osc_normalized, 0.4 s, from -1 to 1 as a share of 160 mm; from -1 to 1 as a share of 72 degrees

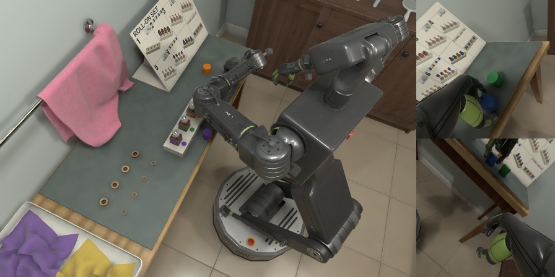R 317 -383 716, 0 0 -100, 87 49 0, 33, tips 15 23 124, 23 71 125, 6 71 125, -10 41 66, -21 39 60. L 460 -163 819, 0 0 -100, -99 10 0, 34, tips 15 -13 124, 15 -80 125, 6 -43 74, -10 -40 66, -22 -39 60. Base. Camera -45 611 1836, 31 -39 -87, -71 -70 6

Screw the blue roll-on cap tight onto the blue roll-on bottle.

[0.000, 0.000, 0.000, 0.000, 0.000, 0.000, 0.31, 0.000, 0.000, 0.000, 0.000, 0.000, 0.000, 0.000, 0.000, 0.000, 0.000, 0.000, 0.000, 0.000, 0.000, 0.000, 0.015, 0.010, -0.001, 0.000, 0.000, 0.000, 0.32, 0.000, -0.020, 0.000, 0.000, 0.016, 0.000, 0.000, 0.000, 0.000, 0.000, 0.000, 0.000, 0.000, 0.000, 0.000, 0.000, 0.000, 0.000]
